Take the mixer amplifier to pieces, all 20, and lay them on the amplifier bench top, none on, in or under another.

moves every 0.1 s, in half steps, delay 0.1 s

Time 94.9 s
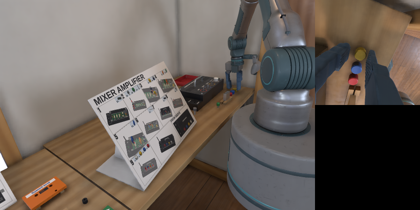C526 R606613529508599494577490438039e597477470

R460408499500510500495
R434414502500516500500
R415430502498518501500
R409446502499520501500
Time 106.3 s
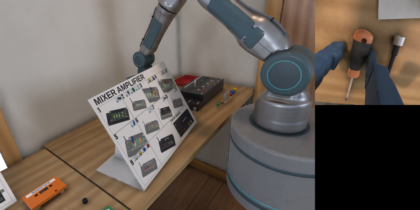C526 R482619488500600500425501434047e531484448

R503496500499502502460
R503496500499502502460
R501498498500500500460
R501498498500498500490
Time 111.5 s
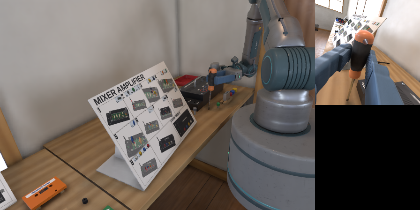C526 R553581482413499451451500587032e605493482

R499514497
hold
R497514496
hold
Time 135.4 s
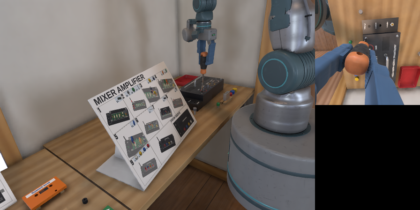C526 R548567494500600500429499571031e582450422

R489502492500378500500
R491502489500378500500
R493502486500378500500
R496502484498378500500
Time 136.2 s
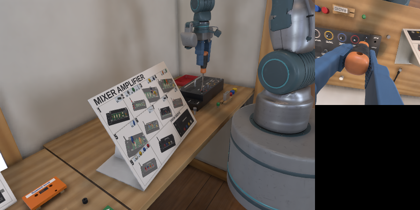C526 R546567491499600501447500415031e582449419

R508502486499378498500
R509502490499378498500
R511502493500378496500
R513502495498378498500
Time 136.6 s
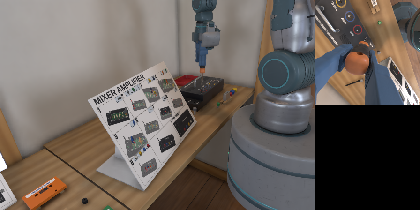C526 R548567489499600501534501406031e583449418

R513502498501378498500
R512502500501378498500
R511502503501378499500
R509502506502378499500
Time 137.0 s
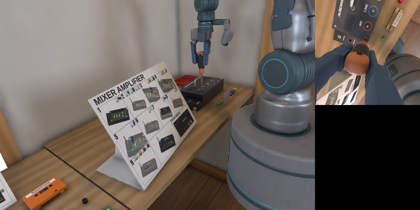C526 R550567490499600499595501468031e583449418

R506502506502386499500
R504492504504428500500
R500484498502482500500
R497482493502546500500
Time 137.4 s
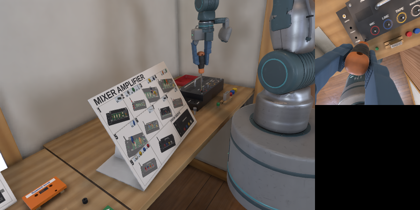C526 R551565491500600500598500519031e583449418

R496490489502594500500
R495496490500616500500
R493498491498620500500
R490498495498618501500
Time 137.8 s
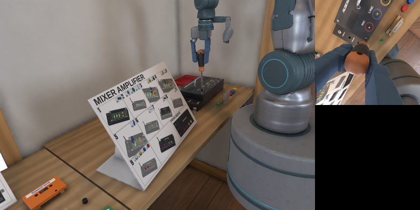C526 R549564489500600500583500444031e584449416

R491496497498618501500
R490496499499620501500
R490498501500620500500
R491498503500620500500
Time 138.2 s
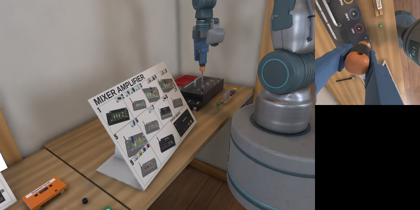C526 R547564489500600500508500400031e583449417

R492498505500620502500
R495496505500620502500
R498496507500620500500
R498498508500620500500
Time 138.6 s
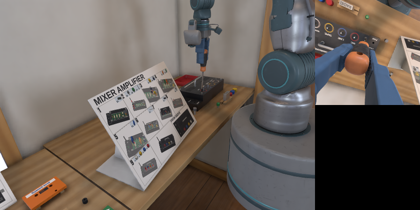C526 R546564491500600500427500431031e582449419

R500498508500620500500
R505498508500620500500
R506496506500620500500
R508496505500620500500
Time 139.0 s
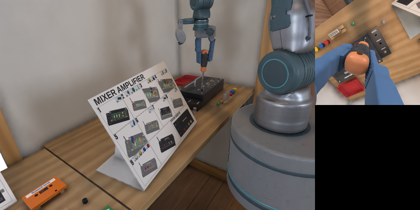C526 R546564493500600500401500514031e581450421

R510496503502620500500
R511498500502620499500
R511496498500612500500
R508498497500570500500
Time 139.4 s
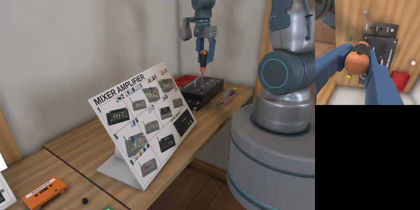C526 R548564494500600500447500585031e582450421

R504498498500526500500
hold
hold
R507500494500550500500
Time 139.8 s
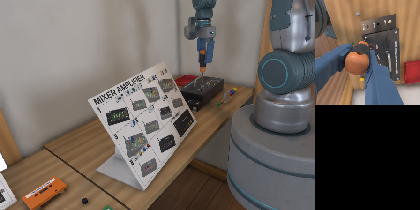C526 R549564494500600500458500591031e582450421

R512502493500592500500
R511508493500570500500
R502514496500516500500
R496510502500454500500
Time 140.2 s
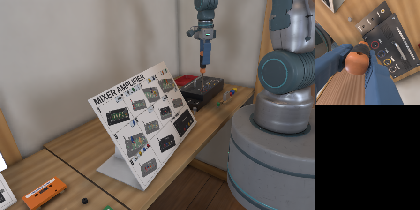C526 R550566494499600500499500600031e582450421

R492504502500404498500
R490502501500382498500
R490502499500378500500
R490502496500378500500
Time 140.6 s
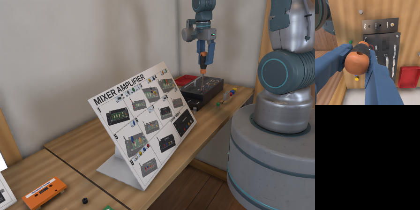C526 R548567494500600500429500571031e581450422

R489502494500378500500
R489502490500378500500
R492502488500378500500
R494502487500378502500
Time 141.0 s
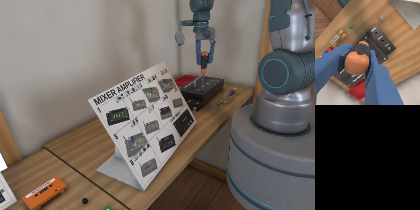C526 R546566493501600500401501489031e581450421

R498502486500378502500
R499502485500378500500
R500502486500378500500
R504502487499378499500
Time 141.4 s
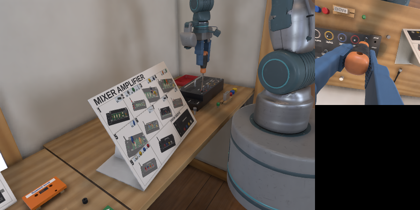C526 R546566491500600501447501415031e581450419

R507502489498378501500
R509502490498378501500
R509502491500378500500
R511502493500378498500
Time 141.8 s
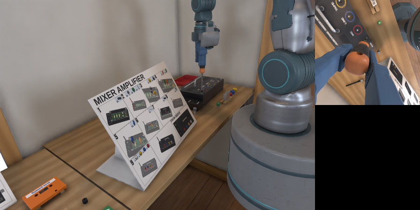C526 R547566489500600500533501406031e582449418

R512502496500376500500
R512502500500376500500
R511500503500378500500
R509500504502378499500
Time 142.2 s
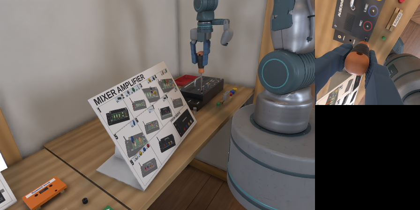C526 R550566490499600499595500467031e583449418

R508500504502386499500
R506490503502428500500
R502482500502482500500
R499482496502544500500
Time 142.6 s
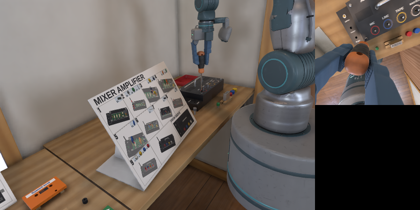C526 R551565491500600500598500518031e584449418

R496490491500594500500
R493498490500616500500
R491500491498620500500
R489498494498618501500
